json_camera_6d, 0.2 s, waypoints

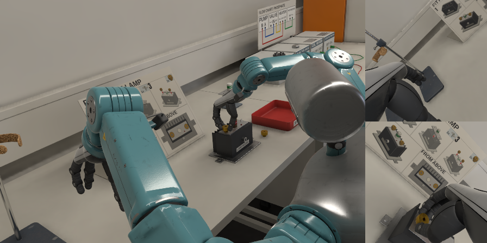R 146 18 1202, 11 92 38, -73 -19 66, 15, tips 15 34 123, 24 64 125, 6 64 124. L -148 136 675, 10 92 39, 75 19 -64, 96, tips 15 12 123, 21 -106 124, 4 -106 125. Base. Camera 603, -10 -92 -39
{"right": {"position": [0.146, 0.018, 1.202], "rotation": [-0.679, 0.348, -0.646, -0.725, -0.186, 0.663], "gripper": 0.015, "thumb": [0.015, 0.034, 0.123], "index": [0.024, 0.064, 0.125], "middle": [0.006, 0.064, 0.124]}, "left": {"position": [-0.148, 0.136, 0.675], "rotation": [0.654, -0.354, 0.668, 0.749, 0.185, -0.636], "gripper": 0.096, "thumb": [0.015, 0.012, 0.123], "index": [0.021, -0.106, 0.124], "middle": [0.004, -0.106, 0.125]}, "base": [0.000, 0.000, 0.000]}

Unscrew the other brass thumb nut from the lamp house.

{"right": {"position": [0.145, 0.017, 1.203], "rotation": [-0.268, 0.395, -0.879, -0.958, -0.010, 0.287], "gripper": 0.000, "thumb": [0.017, 0.049, 0.118], "index": [0.023, 0.058, 0.123], "middle": [0.006, 0.057, 0.121]}, "left": {"position": [-0.148, 0.137, 0.675], "rotation": [0.654, -0.354, 0.669, 0.749, 0.184, -0.636], "gripper": 0.096, "thumb": [0.015, 0.012, 0.123], "index": [0.021, -0.106, 0.124], "middle": [0.004, -0.106, 0.125]}, "base": [0.000, 0.000, 0.000]}
